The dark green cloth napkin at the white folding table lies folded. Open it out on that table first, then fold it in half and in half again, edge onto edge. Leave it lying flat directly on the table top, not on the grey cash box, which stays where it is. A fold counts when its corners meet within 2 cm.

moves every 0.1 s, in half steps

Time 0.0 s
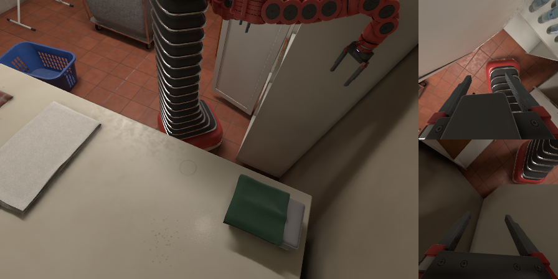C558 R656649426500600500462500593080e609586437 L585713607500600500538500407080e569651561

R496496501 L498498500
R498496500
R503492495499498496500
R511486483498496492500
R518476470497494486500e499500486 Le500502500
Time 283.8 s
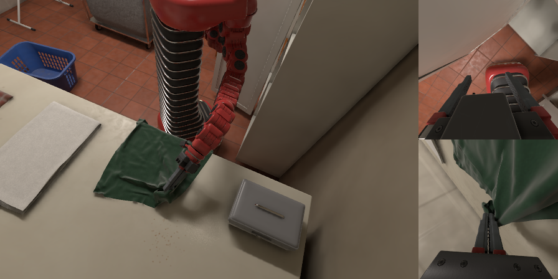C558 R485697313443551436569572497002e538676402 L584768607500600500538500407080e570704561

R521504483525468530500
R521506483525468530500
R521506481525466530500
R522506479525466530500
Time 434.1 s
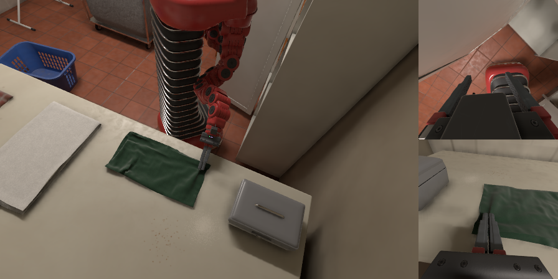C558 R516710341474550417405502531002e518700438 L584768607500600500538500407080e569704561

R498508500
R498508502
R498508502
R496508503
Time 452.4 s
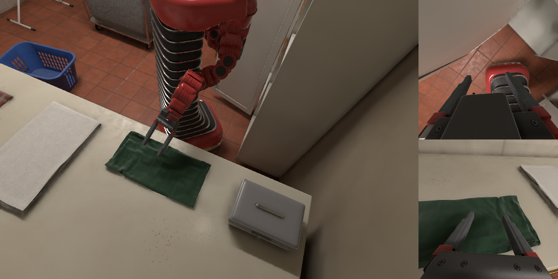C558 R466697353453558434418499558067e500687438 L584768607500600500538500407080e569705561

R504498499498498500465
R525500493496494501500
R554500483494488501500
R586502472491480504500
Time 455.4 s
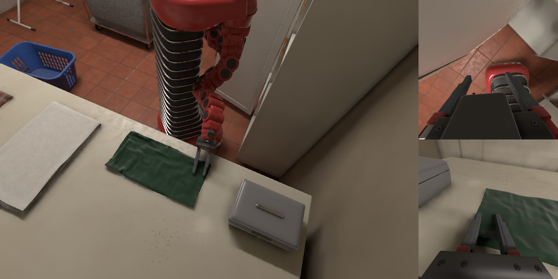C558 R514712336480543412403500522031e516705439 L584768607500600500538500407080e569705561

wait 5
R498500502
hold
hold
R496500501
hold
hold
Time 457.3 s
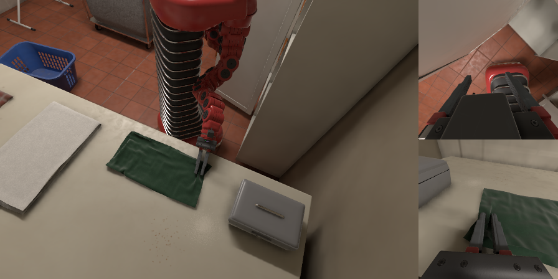C558 R514712336480543412403500522009e516705439 L584768607500600500538500407080e569705561

hold
R496500503500500498497
hold
R498500500
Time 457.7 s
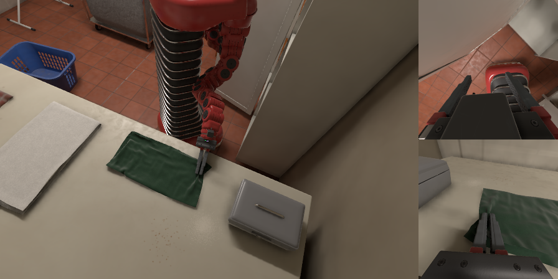C558 R514712336480543412402500522006e516705439 L584768607500600500538500407080e569705561

R498500500500500500500
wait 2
R492478502498508488500
R486458503493516477500
R482442504489522468500
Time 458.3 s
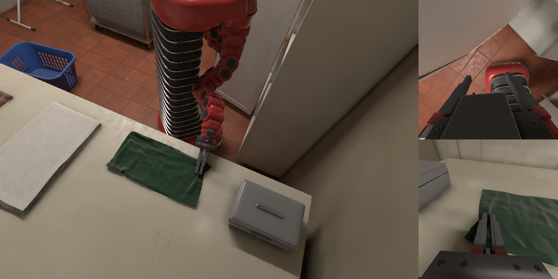C558 R514710336479543412403505525002e516704438 L584768607500600500538500407080e569705561

R481442506486524462497
R481444508485524458500
R479450508486524460500
R485464505490518469504
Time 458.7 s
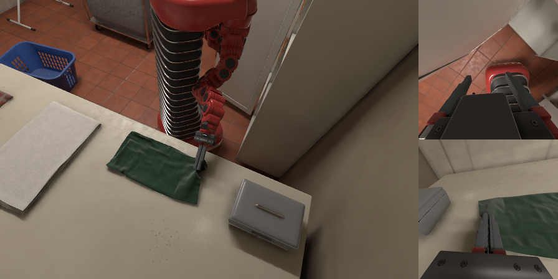C558 R511701337477541412410526535002e515701437 L584768607500600500538500407080e569705561

R489480504
hold
hold
R498496500500500498500
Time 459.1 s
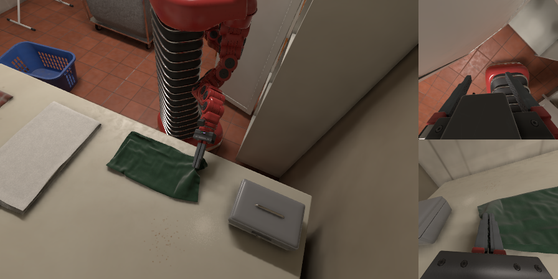C558 R510699337476541412414534539002e515701436 L584768607500600500538500407080e569705561

hold
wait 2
R487482507496506489500
R478466511489512476500
R468452515483518467500
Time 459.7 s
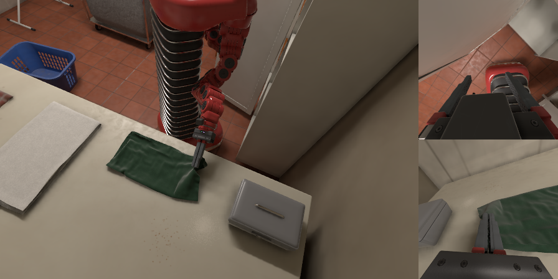C558 R509698338476541412416536540002e515700436 L585768607500600500538500407080e569705561

R464444516482522461500e495496497
R461444516480522461500
R457446517481524459500
R453450518481524459500
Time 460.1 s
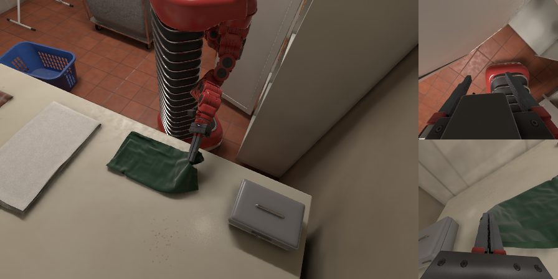C558 R504690340474536411431558544002e514700435 L584768607500600500538500407080e569705561

R449452521481524459500
R449456521479522459500
R447460521480522461500
R447462521480522461500
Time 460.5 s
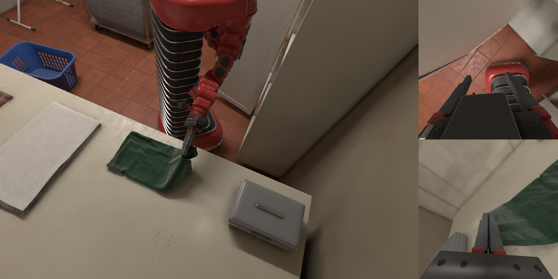C558 R496683343470533410451575544002e512699435 L584768607500600500538500407080e569705561

R444464524480522461500
R442464524479522459500
R440466525477522460500
R442468524480522461500
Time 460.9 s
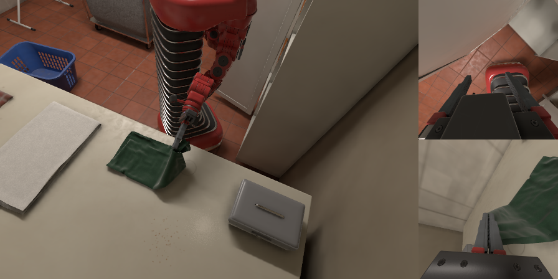C558 R488678346467530411473588540002e510698436 L584768607500600500538500407080e569705561

R443470522480522465500
R459478517486516474500
hold
hold
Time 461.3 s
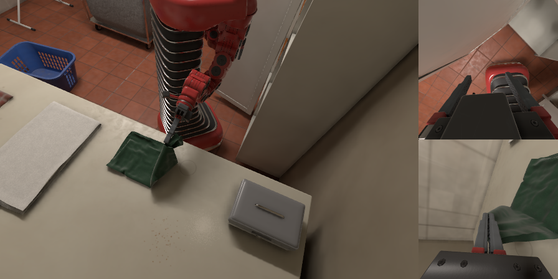C558 R481675349463528411490594534002e508697436 L584768607500600500538500407080e569705561

R496496503
hold
hold
hold
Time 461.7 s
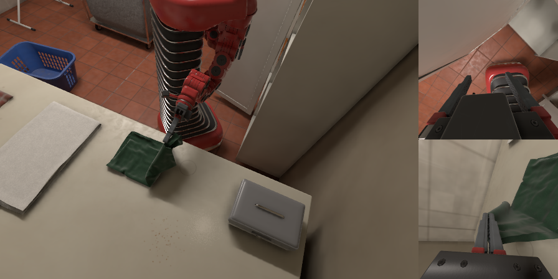C558 R481674349463528412491594533002e508697436 L584768607500600500538500407080e569705561

hold
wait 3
R483500508493506487500
R466504513488512472500
R453506520484518461500
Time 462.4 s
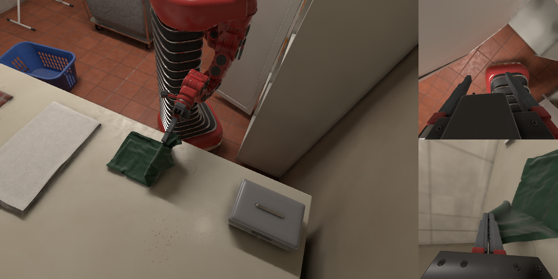C558 R479675350462528412500595530002e508698436 L584768607500600500538500407080e569705561

R446510524483522457500e502510500
R446512524482522455500e495508503
R444516524482524455500e472506520
R444522524482524453500e443500541
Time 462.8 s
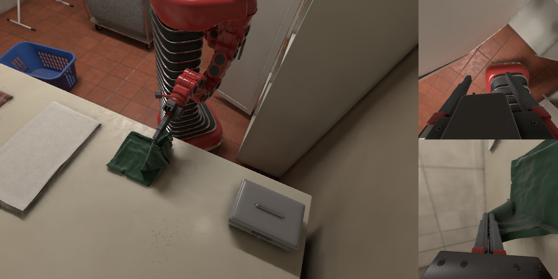C558 R471677354458529414525595520002e507699437 L584768607500600500538500407080e569705561

R442526524482522453500e428496556
R442532526482522453500e429494562
R444536526482520453500e439496560
R448540523482522453500e453498551
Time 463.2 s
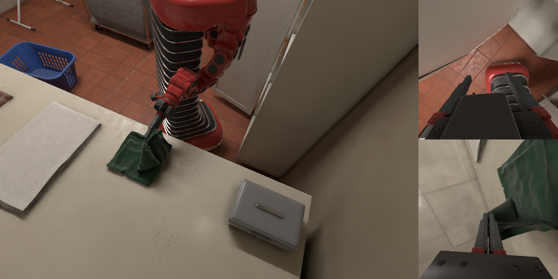C558 R462682357456531416549587507002e497698445 L584768607500600500538500407080e569705561

R450544523482522455500e466504542
R452548522482524455500e474508534
R453548520482524455500e481512526
R457548519482524455500e484512522
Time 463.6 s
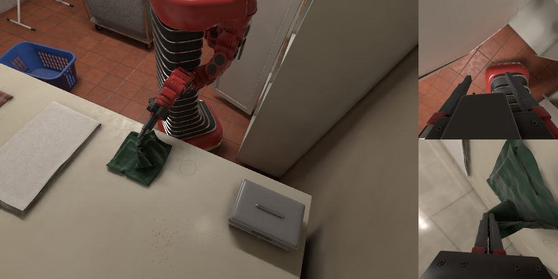C558 R455689360454535418569572492002e492699451 L584768607500600500538500407080e569705561

R459546519485522458500e488514521
R470536514490516469500e491510516
hold
R491508504496506493500
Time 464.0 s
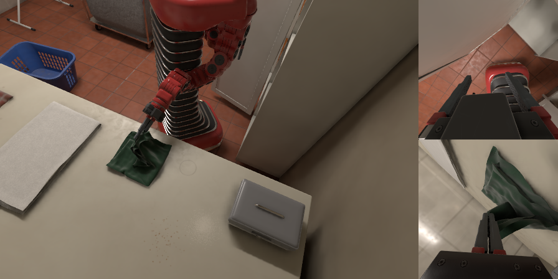C558 R451695362453537420578560482002e490701453 L584768607500600500538500407080e569705561

hold
hold
hold
R488512509499504494500
R477526517499508488500e490502520
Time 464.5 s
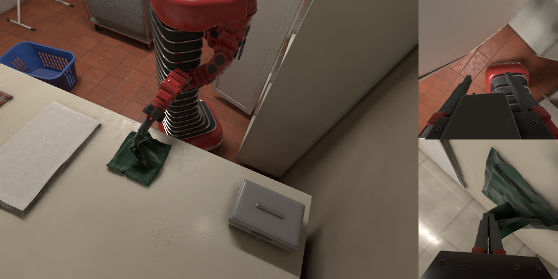C558 R450695362452537421578559480002e491701454 L584768607500600500538500407080e569705561

R470544521502510479500e484498522
R470552521503512477500e482492522
R473556518505512474500e483486516
R481554514505512476500e490490512
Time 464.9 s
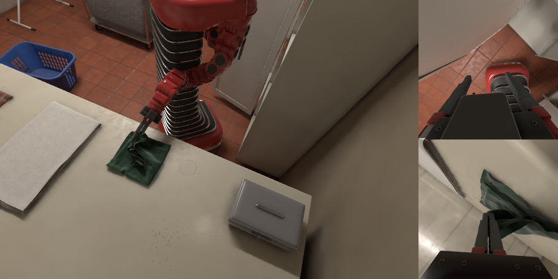C558 R446703365452543424583551477002e488701457 L584768607500600500538500407080e569705561

R486538511e491488508
Re496494503
R495508505503502495500
hold
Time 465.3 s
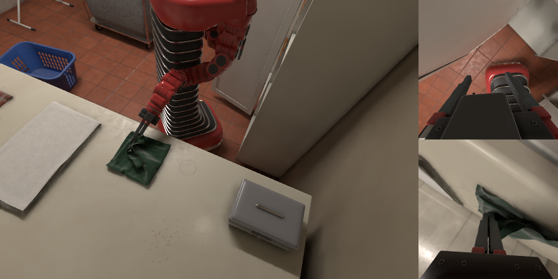C558 R444707366452548426585545474002e487700458 L584768607500600500538500407080e569705561

hold
hold
hold
R500498500500500500516
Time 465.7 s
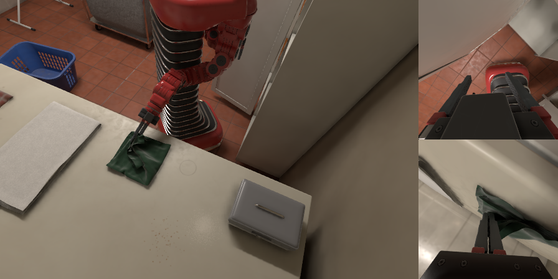C558 R444708366453549427586545475002e487699458 L584768607500600500538500407080e569705561

hold
hold
hold
hold
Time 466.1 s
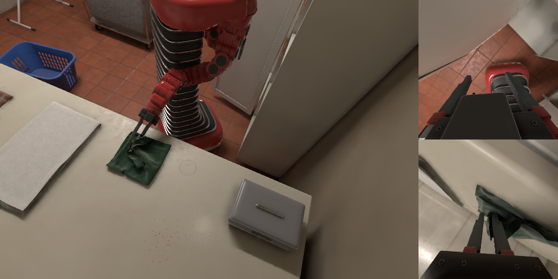C558 R444708366453549427586545475018e487699458 L584768607500600500538500407080e569705561

hold
hold
hold
hold
R471498516498504500500e491490516 Le500502500
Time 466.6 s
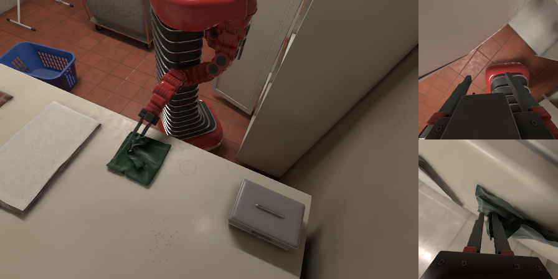C558 R444708366453549427586545475018e487699458 L584768607500600500538500407080e569705561

R445496532498508502500e483484526 Le500500500
R424486545504512507500
R420472549509512514500
R437468542517504523500e485478507 Le500500500
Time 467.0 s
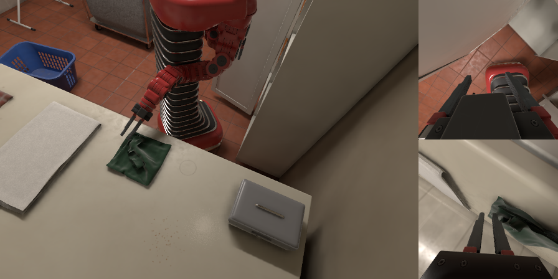C558 R434706372447548430582549471018e485696461 L584768607500600500538500407080e569705561

R457468529523494530500
R474468520528486535500
R481470514531482539500
R486468511531482539500
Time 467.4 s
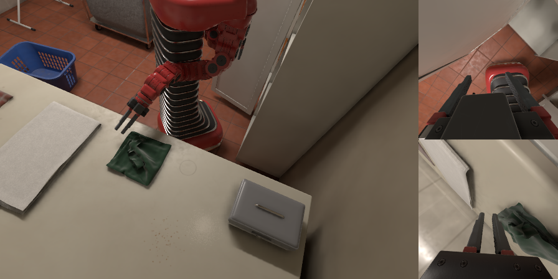C558 R430701375443548433573566485018e483693461 L584768607500600500538500407080e569705561

R489466508531480539500e497482496
R493464508531480539500e498486490 Le500500500
R497462505531480539500e497490486 Le500502500
R498464502532478536500e498486488
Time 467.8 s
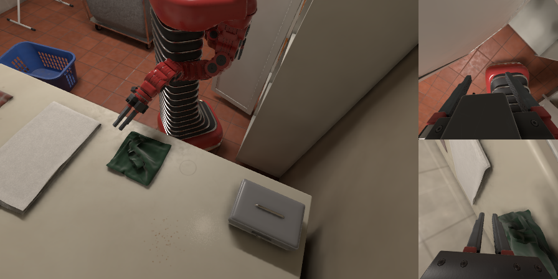C558 R429696376440547435559581504018e483691461 L584768607500600500538500407080e569705561

R500466502532478534500
R504472499533476532500
R506476499533476532500
R508476498535476531500
